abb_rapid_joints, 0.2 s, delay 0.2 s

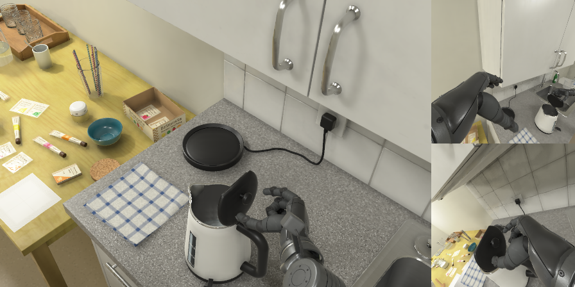R joints 54 60 -10 77 113 -79 29, 511 -365 274, -4 92 -39, 100 5 0, 42, tips 15 8 124, 15 86 125, 6 43 74, -10 40 65, -22 39 59. L joints 108 33 -19 70 84 -99 39, 468 212 562, 8 -73 -67, -92 20 -33, 96, tips 15 12 123, 21 -106 124, 4 -106 125, -13 -107 122, -28 -104 102. Torso joints 292. Camera 92 -672 945, 51 50 -70, 70 -71 0
T_ROB_R: MoveAbsJ [53.8,59.7,-10.4,77.0,113.2,-78.9,29.3], vmax, fine, tool0;
T_ROB_R: g_MoveTo 42.0;
T_ROB_R: Set_thumb [14.6,7.9,124.1];
T_ROB_R: Set_index [14.9,86.4,125.1];
T_ROB_R: Set_middle [6.1,43.3,73.9];
T_ROB_R: Set_ring [-9.6,40.3,64.6];
T_ROB_R: Set_little [-21.6,39.1,59.1];
T_ROB_L: MoveAbsJ [108.5,33.0,-19.3,69.6,84.3,-99.1,38.6], vmax, fine, tool0;
T_ROB_L: g_MoveTo 96.0;
T_ROB_L: Set_thumb [15.0,12.0,123.1];
T_ROB_L: Set_index [21.1,-105.6,124.2];
T_ROB_L: Set_middle [4.0,-106.2,125.3];
T_ROB_L: Set_ring [-12.6,-106.9,121.5];
T_ROB_L: Set_little [-28.1,-104.4,102.2];
Set_torso [291.7];

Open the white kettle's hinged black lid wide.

T_ROB_R: MoveAbsJ [65.0,62.4,-13.2,64.9,109.7,-91.2,21.3], vmax, fine, tool0;
T_ROB_R: g_MoveTo 53.9;
T_ROB_R: Set_thumb [15.0,-0.2,124.0];
T_ROB_R: Set_index [15.0,93.8,125.0];
T_ROB_R: Set_middle [6.1,43.1,73.3];
T_ROB_R: Set_ring [-9.6,40.3,65.7];
T_ROB_R: Set_little [-21.2,39.0,58.6];
T_ROB_L: MoveAbsJ [108.5,33.0,-19.3,69.7,84.4,-99.2,38.7], vmax, fine, tool0;
